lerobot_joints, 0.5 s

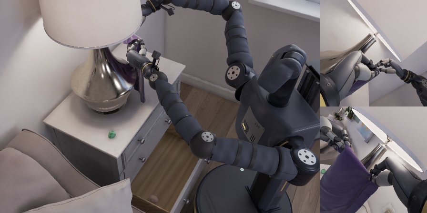R joints 40 116 -28 91 -40 44 148, 466 -556 1107, 47 9 -88, 86 17 48, 0, tips 18 40 125, 25 52 126, 7 49 126, -10 43 55, -22 42 51. L joints 101 -21 -87 60 44 -6 140, 453 -432 1137, -39 -92 -3, -92 39 -8, 0, tips 14 -38 125, 24 -48 125, 7 -48 126, -10 -43 56, -22 -42 51. Torso joints 533. Camera 692 661 2007, -19 -63 -75, -96 28 1
{"right_j1.pos": 39.8, "right_j2.pos": 115.9, "right_j3.pos": -28.1, "right_j4.pos": 90.6, "right_j5.pos": -39.7, "right_j6.pos": 43.8, "right_j7.pos": 147.6, "right_grip.pos": 0, "right_thumb_x.pos": 17.6, "right_thumb_y.pos": 39.8, "right_thumb_z.pos": 125.2, "right_index_x.pos": 24.9, "right_index_y.pos": 52.4, "right_index_z.pos": 126.0, "right_middle_x.pos": 6.7, "right_middle_y.pos": 48.7, "right_middle_z.pos": 126.5, "right_ring_x.pos": -9.9, "right_ring_y.pos": 43.2, "right_ring_z.pos": 55.3, "right_little_x.pos": -21.9, "right_little_y.pos": 41.7, "right_little_z.pos": 50.5, "left_j1.pos": 101.0, "left_j2.pos": -20.5, "left_j3.pos": -86.7, "left_j4.pos": 59.7, "left_j5.pos": 44.1, "left_j6.pos": -5.7, "left_j7.pos": 140.4, "left_grip.pos": 0, "left_thumb_x.pos": 14.3, "left_thumb_y.pos": -38.1, "left_thumb_z.pos": 125.1, "left_index_x.pos": 23.6, "left_index_y.pos": -47.8, "left_index_z.pos": 124.9, "left_middle_x.pos": 6.6, "left_middle_y.pos": -48.3, "left_middle_z.pos": 126.2, "left_ring_x.pos": -10.1, "left_ring_y.pos": -43.2, "left_ring_z.pos": 55.7, "left_little_x.pos": -21.8, "left_little_y.pos": -41.6, "left_little_z.pos": 50.9, "t1.pos": 532.8}

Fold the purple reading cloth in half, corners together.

{"right_j1.pos": 39.8, "right_j2.pos": 116.1, "right_j3.pos": -29.5, "right_j4.pos": 91.2, "right_j5.pos": -39.7, "right_j6.pos": 43.8, "right_j7.pos": 147.3, "right_grip.pos": 0, "right_thumb_x.pos": 17.1, "right_thumb_y.pos": 58.7, "right_thumb_z.pos": 118.1, "right_index_x.pos": 21.3, "right_index_y.pos": 42.7, "right_index_z.pos": 122.1, "right_middle_x.pos": 5.2, "right_middle_y.pos": 39.3, "right_middle_z.pos": 121.2, "right_ring_x.pos": -10.2, "right_ring_y.pos": 43.1, "right_ring_z.pos": 55.2, "right_little_x.pos": -21.5, "right_little_y.pos": 41.7, "right_little_z.pos": 50.6, "left_j1.pos": 97.0, "left_j2.pos": -20.5, "left_j3.pos": -83.6, "left_j4.pos": 61.9, "left_j5.pos": 40.1, "left_j6.pos": -8.4, "left_j7.pos": 138.6, "left_grip.pos": 0, "left_thumb_x.pos": 19.6, "left_thumb_y.pos": -74.2, "left_thumb_z.pos": 106.5, "left_index_x.pos": 18.0, "left_index_y.pos": -31.0, "left_index_z.pos": 117.0, "left_middle_x.pos": 3.5, "left_middle_y.pos": -30.2, "left_middle_z.pos": 114.7, "left_ring_x.pos": -10.2, "left_ring_y.pos": -43.5, "left_ring_z.pos": 55.5, "left_little_x.pos": -21.4, "left_little_y.pos": -41.6, "left_little_z.pos": 50.9, "t1.pos": 532.8}
